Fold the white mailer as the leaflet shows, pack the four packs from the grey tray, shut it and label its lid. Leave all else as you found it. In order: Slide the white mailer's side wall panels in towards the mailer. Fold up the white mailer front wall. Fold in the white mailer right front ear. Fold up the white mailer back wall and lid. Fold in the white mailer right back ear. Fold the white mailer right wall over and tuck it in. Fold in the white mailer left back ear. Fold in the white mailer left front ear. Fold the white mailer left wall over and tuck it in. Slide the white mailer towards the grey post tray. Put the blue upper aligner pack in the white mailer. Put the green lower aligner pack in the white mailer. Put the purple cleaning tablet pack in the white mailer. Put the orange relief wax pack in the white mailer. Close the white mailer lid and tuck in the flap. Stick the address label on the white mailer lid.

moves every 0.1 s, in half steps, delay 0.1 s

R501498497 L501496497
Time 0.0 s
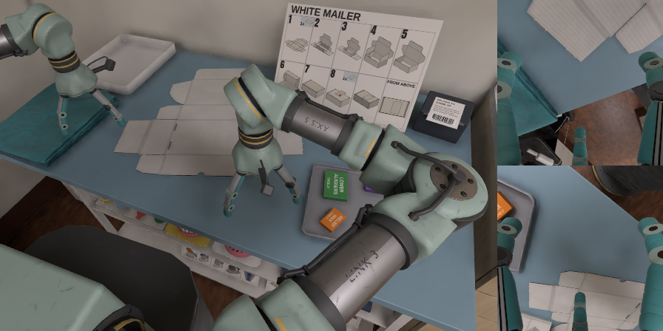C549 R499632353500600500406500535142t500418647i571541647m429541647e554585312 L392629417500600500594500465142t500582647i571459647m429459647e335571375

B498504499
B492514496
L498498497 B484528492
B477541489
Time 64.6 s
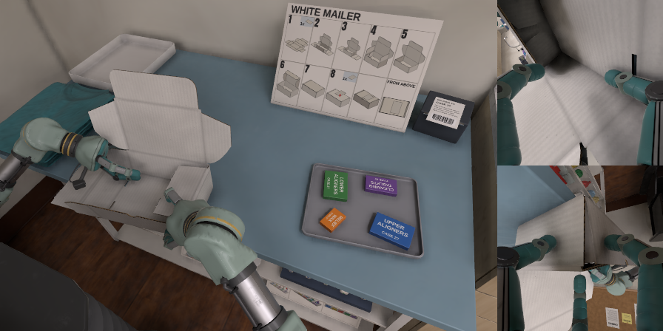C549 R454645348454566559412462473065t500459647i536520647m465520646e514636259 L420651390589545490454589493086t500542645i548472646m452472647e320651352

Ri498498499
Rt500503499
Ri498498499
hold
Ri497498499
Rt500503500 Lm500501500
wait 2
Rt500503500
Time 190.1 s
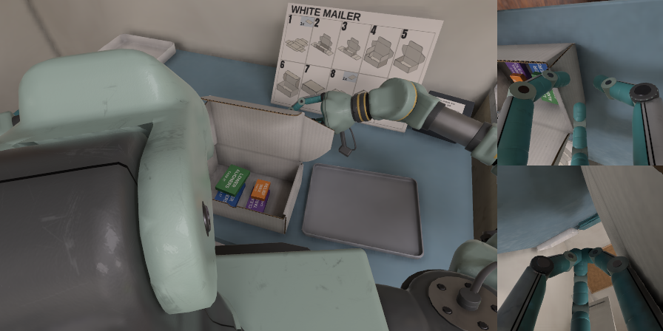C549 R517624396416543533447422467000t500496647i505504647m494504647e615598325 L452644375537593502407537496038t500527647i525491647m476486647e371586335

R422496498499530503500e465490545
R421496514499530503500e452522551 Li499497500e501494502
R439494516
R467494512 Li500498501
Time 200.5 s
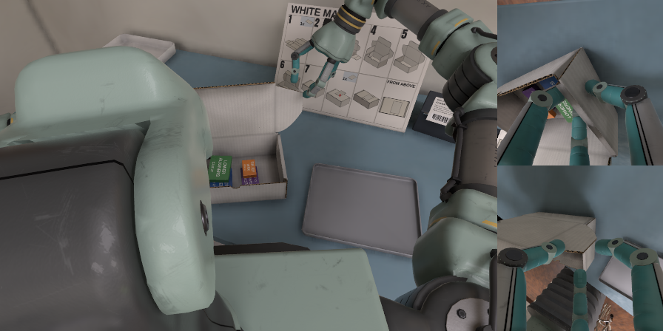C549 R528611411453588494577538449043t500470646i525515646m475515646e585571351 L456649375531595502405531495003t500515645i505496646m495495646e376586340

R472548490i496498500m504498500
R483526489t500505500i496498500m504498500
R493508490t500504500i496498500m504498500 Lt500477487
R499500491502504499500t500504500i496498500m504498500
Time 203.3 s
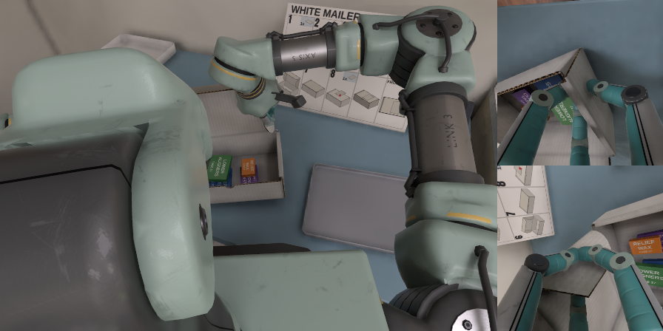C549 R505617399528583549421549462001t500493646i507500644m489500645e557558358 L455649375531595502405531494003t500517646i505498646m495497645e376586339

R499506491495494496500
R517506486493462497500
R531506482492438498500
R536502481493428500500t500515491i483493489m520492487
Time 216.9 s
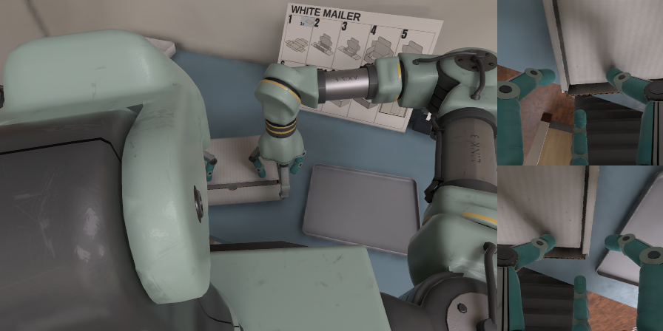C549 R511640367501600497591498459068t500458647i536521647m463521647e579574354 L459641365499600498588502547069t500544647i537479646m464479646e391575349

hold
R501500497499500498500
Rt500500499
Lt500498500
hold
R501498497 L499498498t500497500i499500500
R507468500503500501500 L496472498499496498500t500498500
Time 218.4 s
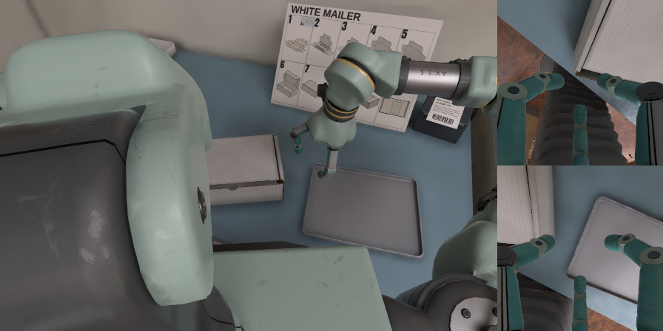C549 R535630374487598517590519460069t500458646i536521647m463521647e604571338 L452626367515599491556499583041t500529645i524486644m476486644e381572343

R650502531540502529500t500501500i499499500m501500500 L447478511484414475500t500499500i499500501m501500501
R650504531540502529500t500503499i496498499m504498499 L449476510484414475500t500490497i488507496m512507496
R651506533540502529500t500501500i499500500m501499500 L449478510485416474500t500496500i497502500m503502500
R651506533541502530500t500503500i496498500m504498500 L461482506488432479500t500498501i499501501m501500501
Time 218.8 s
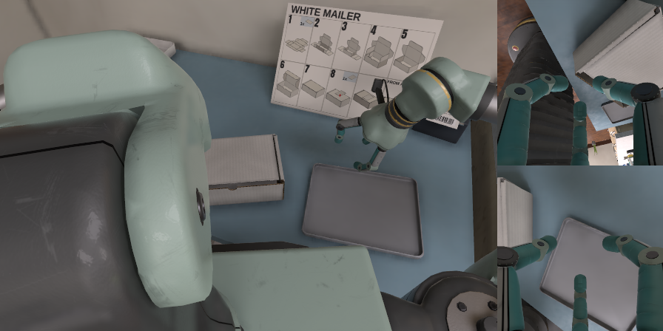C549 R557630380472589537585541466062t500460646i533519646m466520646e624579313 L445622369532595494514502599029t500524645i519489644m481489644e370578334

R651506533541502530500t500500501i500500501m500500501 L473488503t500497500i495503499m505503499
R651506533541504530500t500503500i497498500m503498500 Lt500501501i501499501m499499501
R648506532541504530500t500510498i488493497m512493497 L497496499499494498500t500501501m498499501
R641506532540504529500t500501500i499499500m501499500 Li503498502
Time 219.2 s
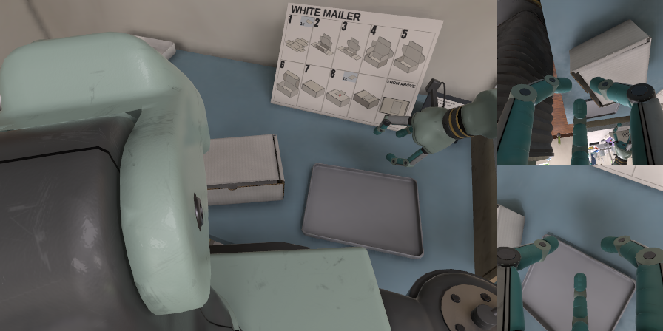C549 R582632386458572556575562477051t500465646i528517646m471517646e632583287 L441621370540592498490506599029t500524646i519489646m481489646e364581328

R632508530538504525500t500508498i491494497m509494497
R624508529535504525500t500500501i502501501m498501501
R620508526534504523500t500502500i498499500m502499500
R617506526535504525500t500499501i504502502m497502502
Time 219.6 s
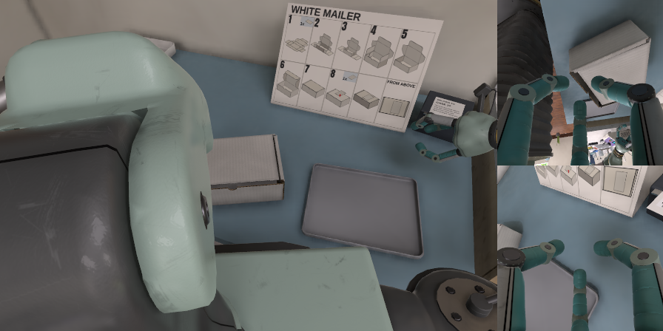C549 R600633390451556567566574487043t500469646i525514645m475514645e633584282 L441621370540592498490506599032t500524647i521488647m480488646e364582328

R619506527537504524500t500503500i497498500m503498500
R623504531539504527500t500500501i500500501m500500501
R621502531538504525500t500503500i495497499m505497499
R589498523531502518500t500511497i487493495m513493495
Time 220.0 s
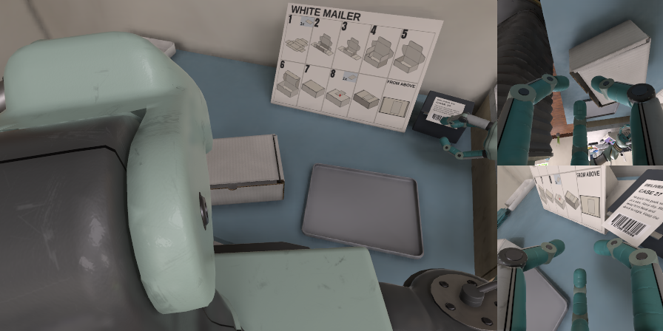C549 R618634395445537575555583500042t500470646i524514646m475514646e633587285 L441621370539592498490506599032t500524647i521488647m480488646e364581328

R551496512t500501500i501501500m499501500
Rt500497501m495503502
hold
hold
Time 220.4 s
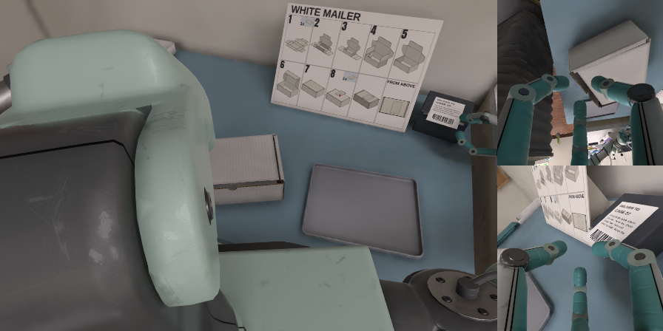C549 R627634397444525579550586509040t500471646i524514646m476514646e631592292 L441621370539592498490506599032t500524647i521488647m480488646e364581328

hold
R490512518
R480526539
R470538556
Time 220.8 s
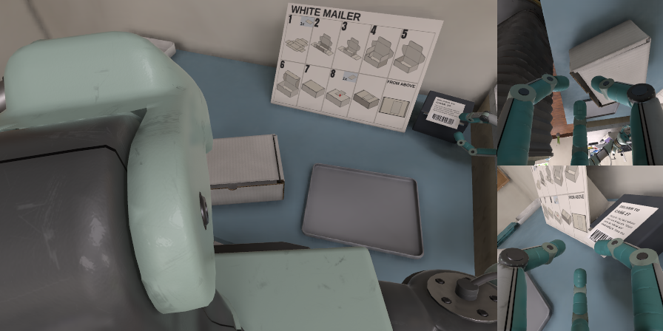C549 R627635398444525579550586509041t500471647i525514646m475514647e631592293 L441621370539592498490506599032t500524647i521488647m480488646e364581328

R467540562
R474540558
R481538555
R513504508500502500500 B500500500
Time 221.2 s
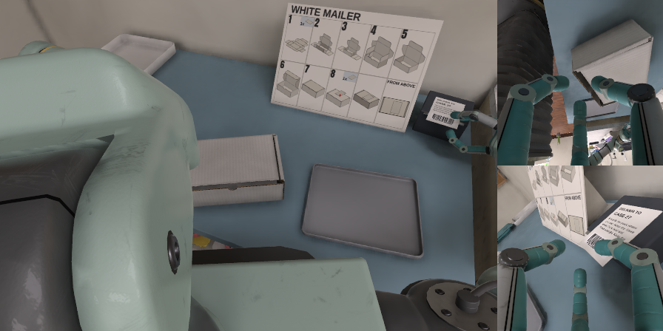C549 R625637402446524580551585509042t500471647i525514646m475514647e628596299 L440620369540592499491505599032t500524647i521488647m480488646e365581328

hold
hold
R509504503
L507496500
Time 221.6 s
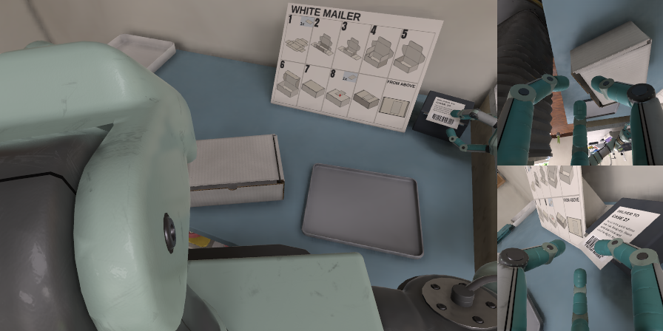C549 R626637404446524581552585509042t500471647i525514646m475514647e628596299 L440621370540592498490506599032t500524647i521488647m480488646e365582328

R505500497 B500500500
R502494492
R500488488
R498484487
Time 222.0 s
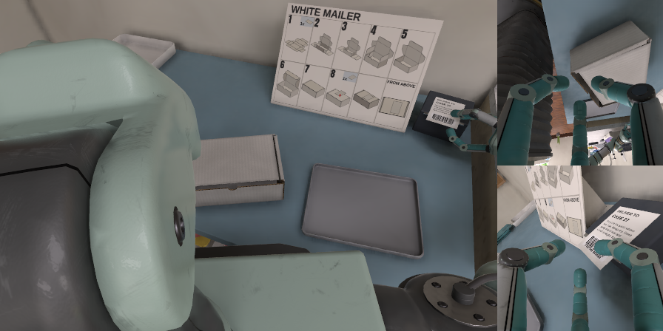C549 R626637404446524581552585509042t500471647i525514646m475514647e628596299 L441621370540592498490506599032t500524647i521488647m480488646e364581328

hold
hold
hold
hold
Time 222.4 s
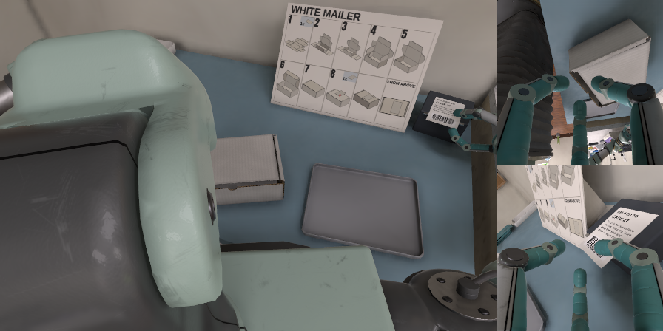C549 R626635402446524581551585509042t500471647i525514646m475514647e630594295 L441620370539592498490506599032t500524647i521488647m480488646e364581328

R488502500497510492500t500501500m501499500
R479510504493522486500t500505499i495497499m507496498
R471516507491530479500t500503500i498499501m502499500
R468520509491532479500t500506498i493496498m507496497
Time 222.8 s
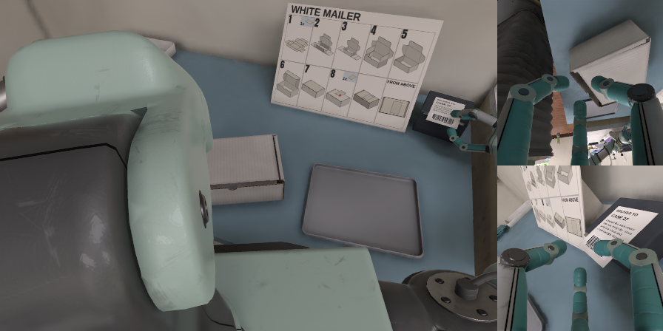C549 R625636403452528583555583504036t500474646i523513646m478512646e630593293 L441621370539592498490506599032t500524647i521488647m480488646e364581328

R472524516493526483500t500512495i485491493m515491493
R479526523494520487500t500499501i501500501m498501501
R493520529
R503512529i508505504
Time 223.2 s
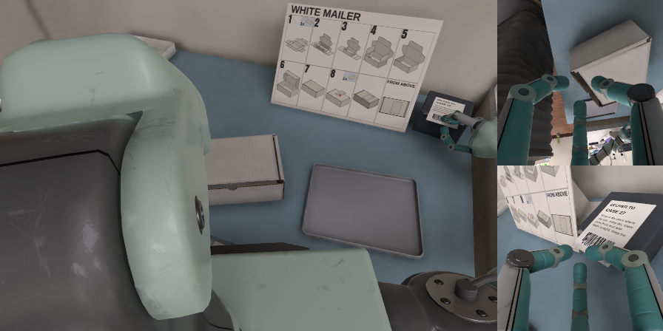C549 R621641406467535588562578492028t500477646i519511646m482510645e631592291 L441621370540592498490506599032t500524647i521488647m480488646e364581328

R514504529
R516500525
R512496518
hold
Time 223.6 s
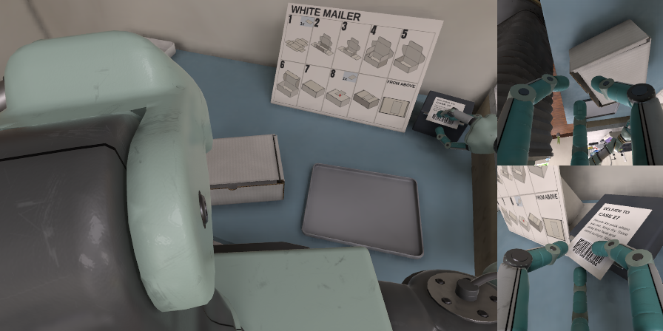C549 R623642410468536588563578491035t500475647i522513647m478513646e630593294 L441621370539592498490506599032t500524647i521488647m480488646e364581328

hold
Rt500504500i497498500m503498500
Rt500504499i496497499m504498499
Rt500511496i487492494m513493495
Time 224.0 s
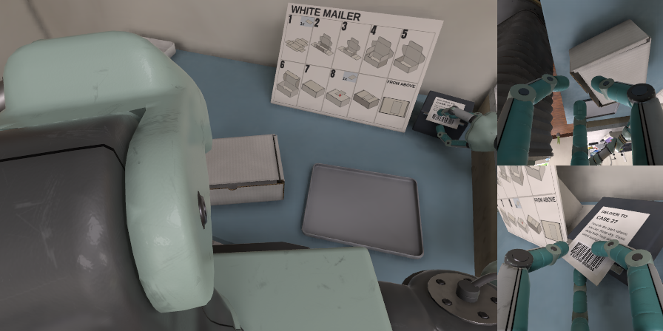C549 R624642411468536588563577491030t500477647i520511647m480511646e630593295 L441621370539592498490506599032t500524647i521488647m480488646e364581328

Rt500503499i496498499m503498499
Rt500506498i492496497m507496497
R498494497t500500502i501501503m499500503
R498490497t500501502i500500503
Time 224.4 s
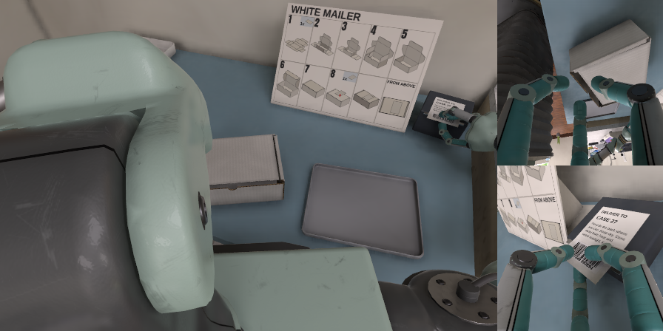C549 R624642411468536588563577491014t500484644i512507644m487507644e630593295 L441621370539592498490506599032t500524647i521488647m480488646e364581328

R497492495t500501502i500500503m500500503
R496496493t500504501i497498501m503498501
R493502490t500505500i495497500m505498500
R492504488t500505500i495497500m506497500
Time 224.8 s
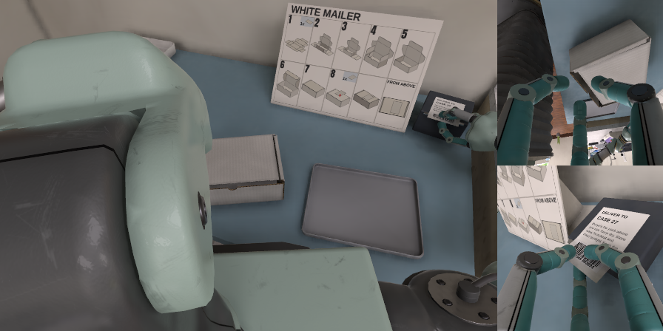C549 R623641411468536588563577491012t500486647i512507647m487507647e630593295 L441621370539592498490506599032t500524647i521488647m480488646e364581328

Rt500505500i495497500m506497500
R493500493t500505500i494497499m506496499
Rt500505500i493498499m506495499
Rt500503498i492498496m506495496
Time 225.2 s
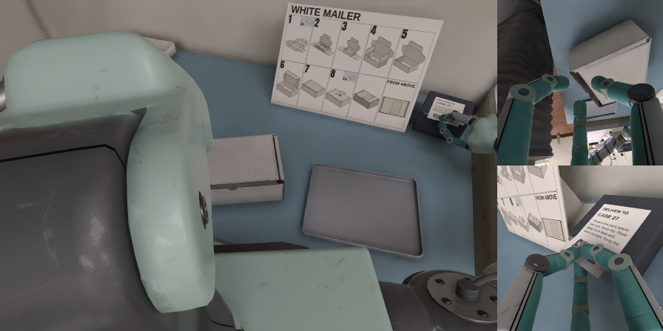C549 R623642410468536588563577491003t500492647i510502648m492506648e630593294 L441621370539592498490506599032t500524647i521488647m480488646e364581328

Rt500509494i483494490m514491490
Rt500516489i474489481m523486481
Rt500520487i471487477m526483478
Rt500519488m525484479
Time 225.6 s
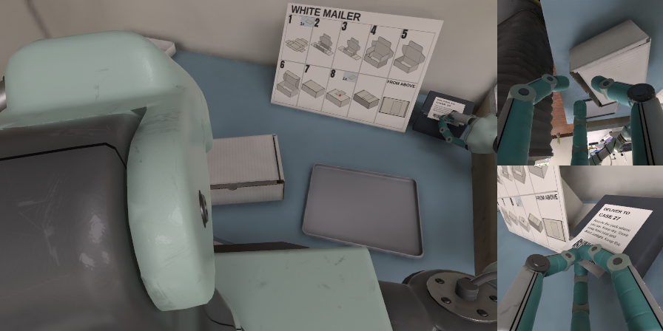C549 R623642410468536588563577491000t500494645i508500647m495505647e630593294 L441621370539592498490506599032t500524647i521488647m480488646e364581328

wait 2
R493494486
R485488474
R478484462
R471478457t500513492i478492485m517487487
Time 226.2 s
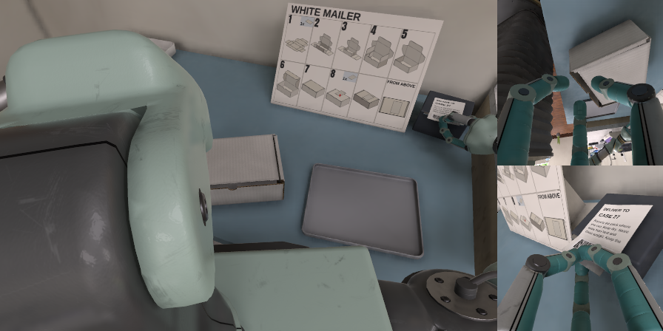C549 R621641408468536588563577491000t500494645i508500647m496505646e631592291 L441621370539592498490506599032t500524647i521488647m480488646e364581328

R465474451t500512493i479492486m516487488
R460470443
R454470434m516487487
R451468429
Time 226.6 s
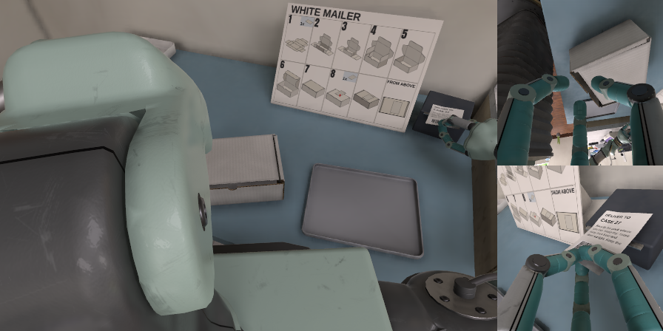C549 R617638401468536588563577491000t500494645i508501647m496505646e632589286 L441621370539592498490506599032t500524647i521488647m480488646e364581328

R450466428
R453466428
R465474447
R478484467
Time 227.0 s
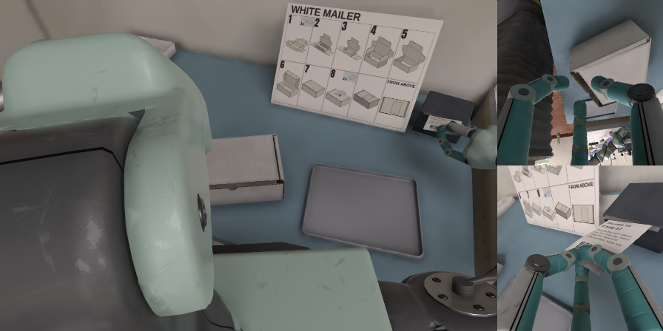C549 R609633390468536588563577491000t500494645i508501647m496505646e634581274 L441621370539592498490506599032t500524647i521488647m480488646e364581328

hold
hold
hold
hold
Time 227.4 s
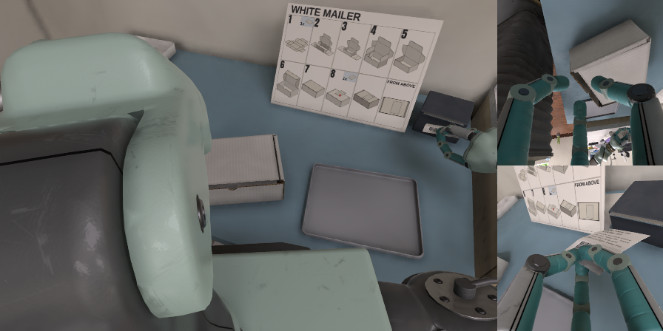C549 R608632388468536588563577491000t500494645i508501647m496505646e634581273 L441621370539592498490506599032t500524647i521488647m480488646e364581328

hold
B495507502
B486520505
B476533507
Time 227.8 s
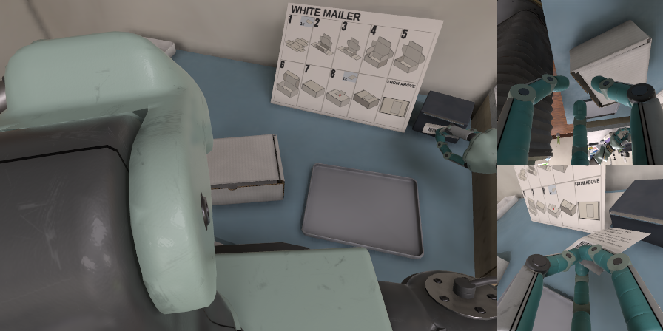C549 R607633388468536587562578491000t500494645i508501647m496505646e633581272 L440621370539592498490506599032t500524647i521488647m480488646e363581327

B471540508
B470540509
B476533508
B486519504
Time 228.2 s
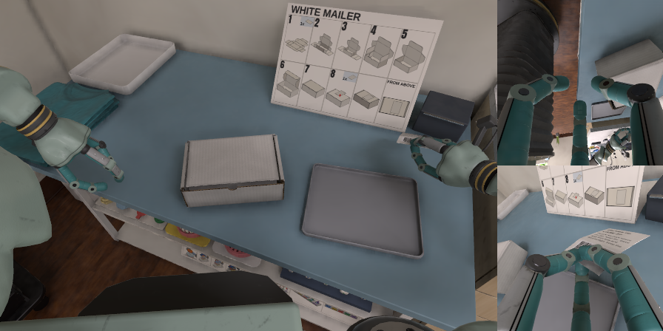C549 R587630378466536587563577493000t500494645i508501647m496505646e619580264 L420620355540592500488505599032t500524647i521488647m480488646e347581313

hold
hold
hold
hold
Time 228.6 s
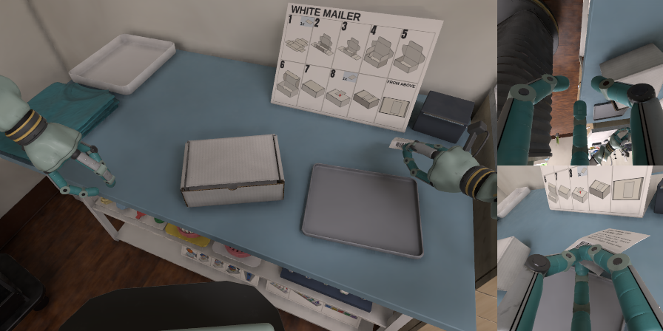C549 R586634378465536587562578493000t500494645i508501647m496505646e614581263 L420621355539592499488506599032t500524647i521488647m480488646e344581310

hold
hold
hold
hold
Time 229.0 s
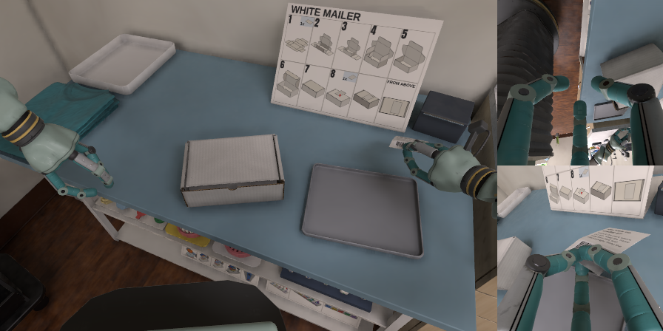C549 R584631376465536587563577493000t500494645i508501647m496505646e614581262 L418620353540592500487506599032t500524647i521488647m480488646e343581309

hold
hold
hold
hold
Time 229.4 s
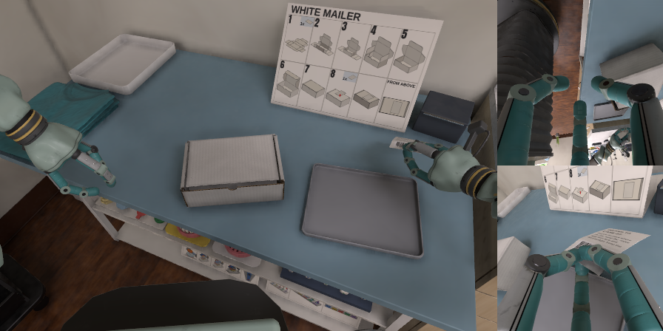C549 R585632377465536587563577493000t500494645i508501647m496505646e614581262 L419621354539592499488506599032t500524647i521488647m480488646e343581309

hold
R482492502503488501500
R469488508503474501500
R452482510501464502500
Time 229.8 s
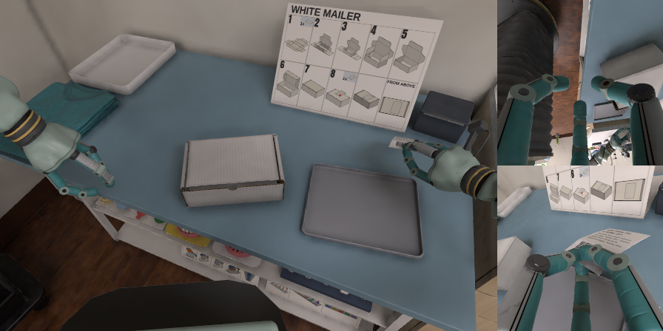C549 R583631378462535586563578497000t500494645i508501647m496505646e614581263 L419621354540592500487506599032t500524647i521488647m480488646e343581309

R434476512495462503500
R421468514491466504500
R407458518488470503500
R395450519485472503500 L499498498
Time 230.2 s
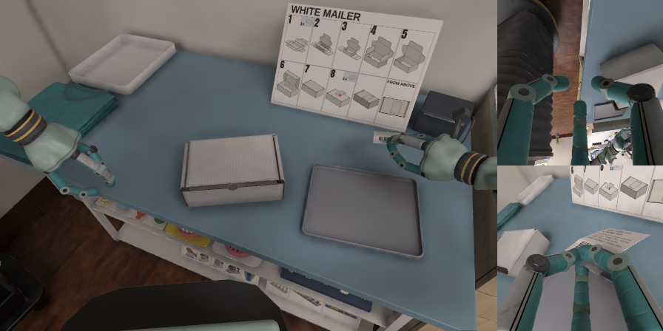C549 R574628380447536577561579506000t500494645i508501647m496505646e614583267 L419621354539592500487506599032t500524647i521488647m480488646e343581309

R386446520487474502500 L517500511499492498500
R382446520487476502500 L540500529497482495500
R378450518489476502500 L563502545495472492500
R374456516492478503500 L575502556495466489500t500499500
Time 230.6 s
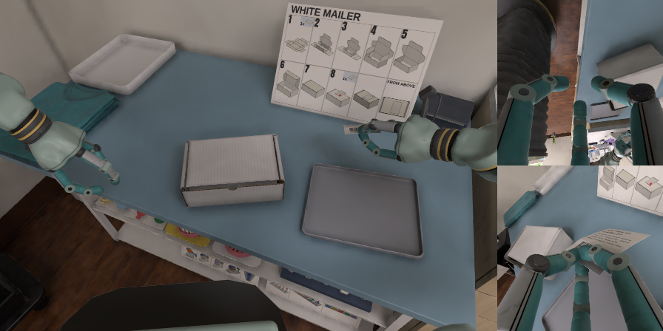C549 R556620382436540566559580509000t500494645i508501647m496505646e613587275 L422621356541591501483507598032t500524647i521488647m480488646e344582311

R372462510495480503500 L580504560494464487500
R370468502498482504500 L580504560494464487500
R371478494501484504500 L582504559494464487500
R371486486503484508500 L582502559495464489500
